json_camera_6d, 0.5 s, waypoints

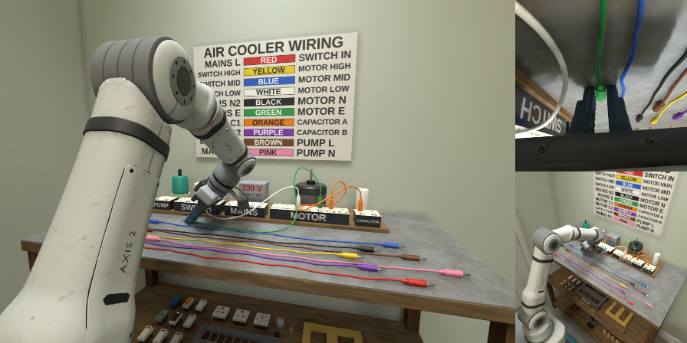R -187 134 728, -63 73 27, -26 13 -96, 12. Camera 248, 0 -99 -14
{"arm": {"position": [-0.187, 0.134, 0.728], "rotation": [0.736, 0.669, -0.106, -0.257, 0.131, -0.958], "gripper": 0.012}}

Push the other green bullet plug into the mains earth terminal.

{"arm": {"position": [-0.187, 0.114, 0.724], "rotation": [0.742, 0.663, -0.101, -0.257, 0.142, -0.956], "gripper": 0.000}}
